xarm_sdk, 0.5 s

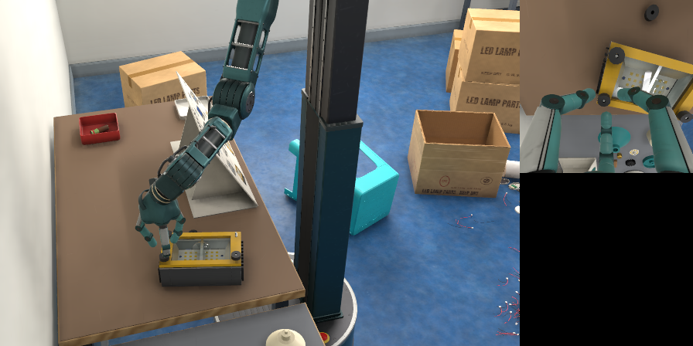R 420 331 121, 0 -1 -100, -88 48 0, 40, tips 0 -28 153, 24 14 153, -24 14 152. Base. Camera 463 1443 1117, -20 -79 -58, -97 25 0
arm.set_servo_cartesian([420.0, 331.4, 120.6, 179.9, -0.4, -118.6])
arm.set_gripper_position(228)
arm.move_thumb(0.0, -28.1, 152.7)
arm.move_index(24.5, 14.1, 152.7)
arm.move_middle(-24.2, 14.0, 152.3)
base.move(0.0, 0.0, 0.0)

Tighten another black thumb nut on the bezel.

arm.set_servo_cartesian([422.8, 342.1, 118.0, 180.3, 0.0, -92.3])
arm.set_gripper_position(230)
arm.move_thumb(0.0, -28.2, 152.8)
arm.move_index(24.3, 14.3, 152.7)
arm.move_middle(-24.8, 14.3, 152.9)
base.move(-0.1, 0.0, 0.0)
